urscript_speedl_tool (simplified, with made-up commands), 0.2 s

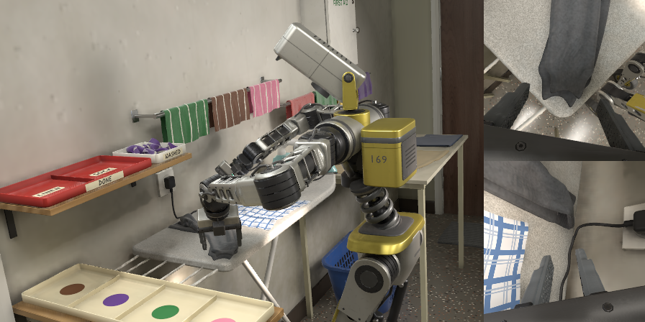R -163 559 1833, -77 62 -14, -63 -77 1, 30. L -117 584 1449, -2 90 43, 100 0 4, 88. Base. Camera 1513, -2 24 97, 99 10 0

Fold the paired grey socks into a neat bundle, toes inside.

right: speedl(in_tool([0.007, -0.023, -0.111, 0.03, -0.05, -0.11]), a=5)
right: rq_move(185)
left: speedl(in_tool([0.010, 0.000, 0.030, 0.00, 0.00, 0.00]), a=5)
left: rq_move(52)
set_base([0.000, 0.000, 0.00])
